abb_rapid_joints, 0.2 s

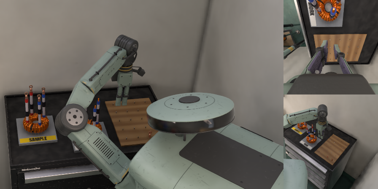R joints -17 120 64 94 -123 -109 -140, 555 -276 160, 2 -1 -100, 76 -65 2, 18. Torso joints 619. Base. Camera -288 1021 1244, 41 -72 -56, -83 -56 10
MoveAbsJ [-17.0,120.4,64.1,94.3,-123.4,-109.4,-139.7], vmax, fine, tool0;
g_MoveTo 18.0;
Set_torso [619.0];
Set_base [0.0,0.0,0.0];

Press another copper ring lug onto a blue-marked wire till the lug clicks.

MoveAbsJ [-15.6,119.5,64.3,101.8,-124.9,-105.2,-147.4], vmax, fine, tool0;
Set_base [0.2,0.1,0.0];
